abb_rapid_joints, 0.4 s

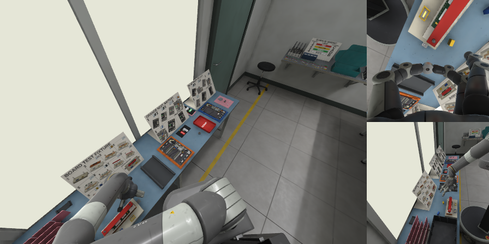R joints -102 69 -48 119 79 47 -87, 300 374 136, 6 1 -100, 41 91 4, 19, tips 0 -23 157, 30 95 176, 0 20 159, -30 95 176. Torso joints 996. Base. Camera 14 134 1061, 62 -19 -76, -29 -96 0
MoveAbsJ [-102.4,68.8,-47.6,119.0,78.9,46.6,-87.1], vmax, fine, tool0;
g_MoveTo 19.2;
Set_thumb [0.0,-22.8,156.6];
Set_index [30.3,94.6,176.1];
Set_middle [0.0,19.7,159.0];
Set_ring [-30.3,94.8,176.1];
Set_torso [995.5];
Set_base [0.0,0.0,0.0];

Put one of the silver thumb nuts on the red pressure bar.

MoveAbsJ [-97.5,63.9,-37.4,115.3,72.3,38.5,-84.4], vmax, fine, tool0;
g_MoveTo 4.4;
Set_thumb [0.0,-9.7,150.4];
Set_middle [0.0,-3.8,145.5];
Set_ring [-30.3,94.9,176.0];
